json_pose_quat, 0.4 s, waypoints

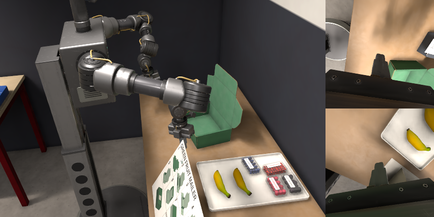R 402 -254 934, 10 -10 -99, 70 -70 14, 0. L 363 268 955, 21 0 -98, 98 0 21, 0. Base. Camera 129 -1258 1835, 15 82 -55, 98 -21 -5
{"right": {"position": [0.402, -0.254, 0.934], "rotation": [0.064, 0.922, 0.380, 0.028], "gripper": 0.000}, "left": {"position": [0.363, 0.268, 0.955], "rotation": [0.075, 0.703, 0.703, 0.075], "gripper": 0.000}, "base": [0.000, 0.000, 0.000]}

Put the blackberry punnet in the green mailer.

{"right": {"position": [0.407, -0.253, 0.932], "rotation": [0.063, 0.922, 0.380, 0.025]}, "left": {"position": [0.369, 0.269, 0.952], "rotation": [0.073, 0.703, 0.703, 0.073]}, "base": [0.099, 0.002, 0.032]}
